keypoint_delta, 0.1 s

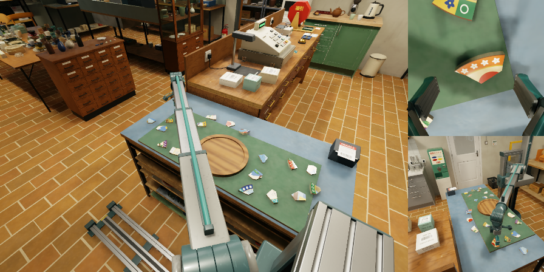R -165 738 1073, 1 100 1, -61 0 79, 96. Base. Camera 1601, 0 68 74, 100 0 0

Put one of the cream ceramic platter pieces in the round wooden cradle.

R501516504496500497500500499
